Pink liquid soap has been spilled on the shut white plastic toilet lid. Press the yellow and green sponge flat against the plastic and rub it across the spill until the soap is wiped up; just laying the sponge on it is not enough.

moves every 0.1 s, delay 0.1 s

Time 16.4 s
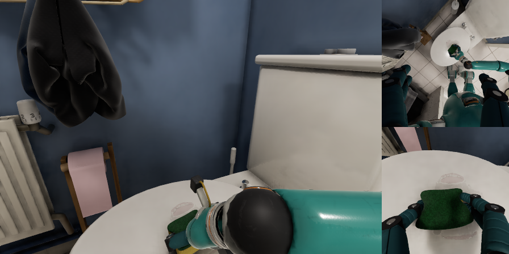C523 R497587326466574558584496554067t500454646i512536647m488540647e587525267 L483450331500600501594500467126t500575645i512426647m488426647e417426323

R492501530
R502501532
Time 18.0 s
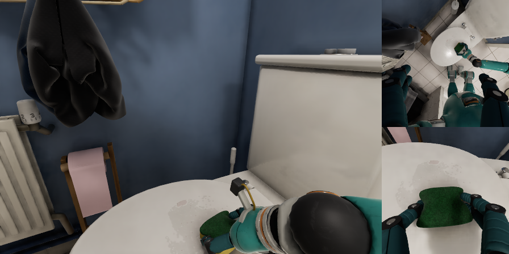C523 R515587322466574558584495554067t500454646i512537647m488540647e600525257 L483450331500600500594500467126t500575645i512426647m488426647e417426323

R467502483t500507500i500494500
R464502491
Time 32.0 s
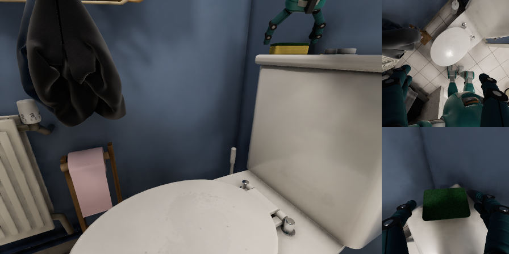C523 R571488405512575566599495487113t500434645i512565647m488564647e573472298 L483450331500600500594500467126t500575645i512426647m488426647e417426323

R493464467
R492466467500500500500e515501496
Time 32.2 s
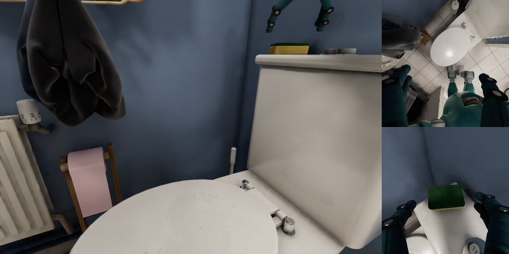C523 R570480398513574566599495487113t500434645i512565647m488564647e576474297 L483450331500600500594500467126t500575645i512426647m488426647e417426323

R493472473e512497497
R495480480
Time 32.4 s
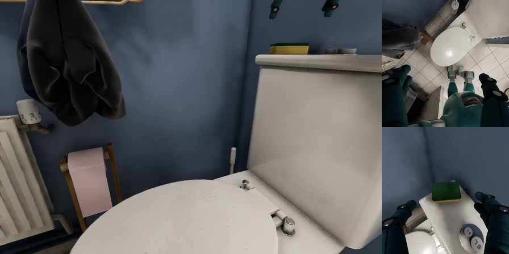C523 R568473391513574566599495487113t500434645i512565647m488564647e580475296 L483450331500600500594500467126t500575645i512426647m488426647e417426323

R498490489
hold
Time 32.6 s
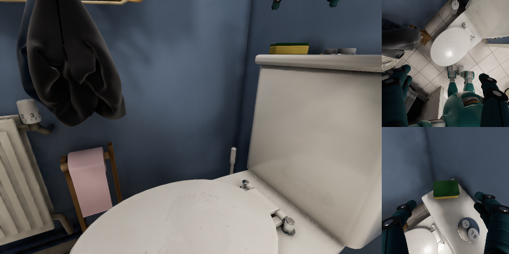C523 R567469387512574566599495487113t500434645i512565647m488564647e581474295 L483450331500600500594500467126t500575645i512426647m488426647e417426323

R500500500
hold
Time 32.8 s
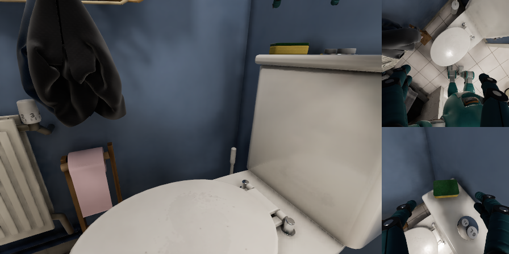C523 R568469387512574566599495487113t500434645i512565647m488564647e582474295 L483450331500600500594500467126t500575645i512426647m488426647e417426323

hold
hold
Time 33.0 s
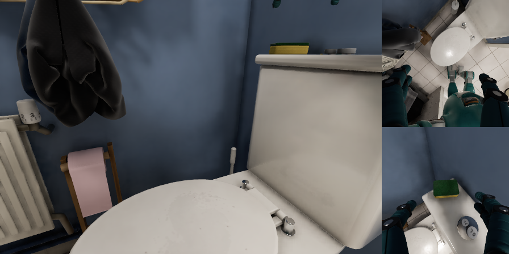C523 R568469387512574566599495487113t500434645i512565647m488564647e582474295 L483450331500600501594500467126t500575645i512426647m488426647e417426323

hold
hold
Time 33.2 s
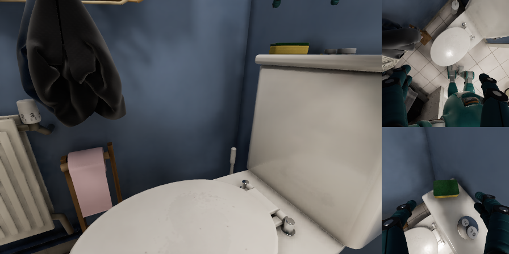C523 R568469387512574566599495487113t500434645i512565647m488564647e582474295 L483450331500600501594500467126t500575645i512426647m488426647e417426323

hold
hold
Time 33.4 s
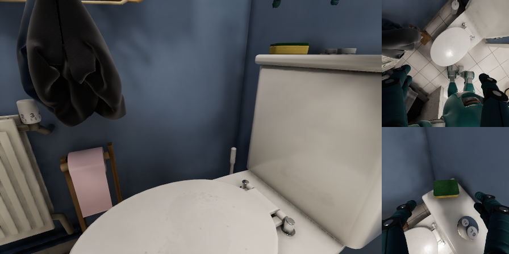C523 R568469387512574566599495487113t500434645i512565647m488564647e582474295 L483450331500600501594500467126t500575645i512426647m488426647e417426323

hold
hold
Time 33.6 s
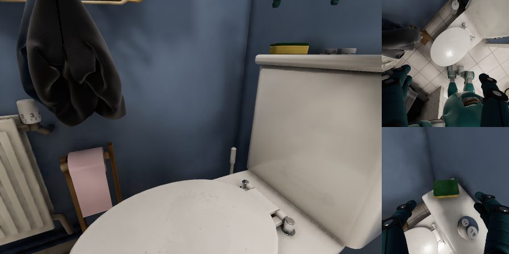C523 R568469387512574566599495487113t500434645i512565647m488564647e582474295 L483450331500600501594500467126t500575645i512426647m488426647e417426323

hold
hold
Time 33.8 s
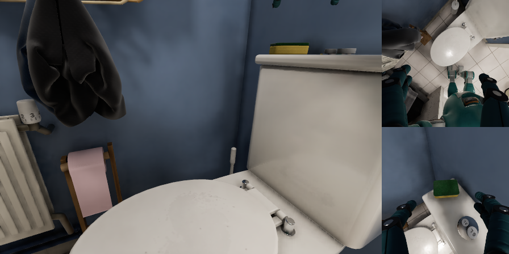C523 R568469387512574566599495487113t500434645i512565647m488564647e582474295 L483450331500600501594500467126t500575645i512426647m488426647e417426323

hold
hold
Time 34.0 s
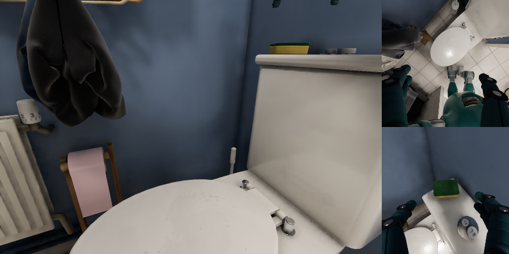C523 R568469387512574566599495487113t500434645i512565647m488564647e582474295 L483450331500600501594500467126t500575645i512426647m488426647e417426323

hold
hold
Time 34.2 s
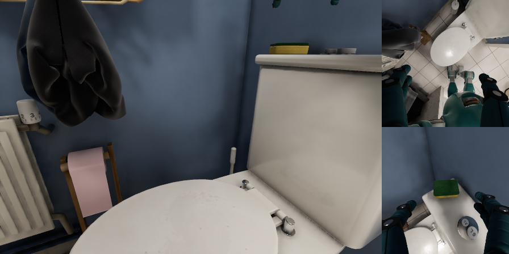C523 R568469387512574566599495487113t500434645i512565647m488564647e582474295 L483450331500600501594500467126t500575645i512426647m488426647e417426323

done
